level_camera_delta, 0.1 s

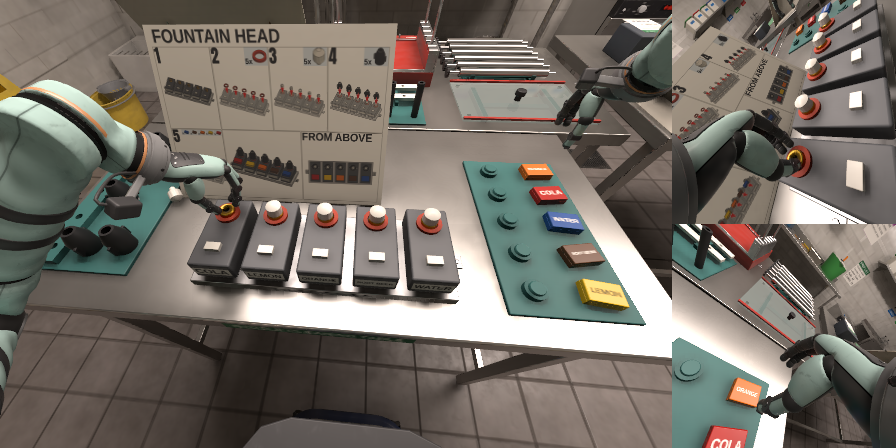R 416 289 418, 0 100 0, 35 0 94, 59, tips 13 3 105, 18 75 105, 4 75 105. L -192 318 278, 1 100 0, -73 1 -69, 17, tips 13 -25 104, 18 -54 106, 4 -54 105. Base. Head 5 37. Camera 405, -2 81 59, 100 3 0

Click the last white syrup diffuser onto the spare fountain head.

R500500500500500500501t500500500i500500500m500500500 L500500500500500500501t500500500i500500500 B500500500
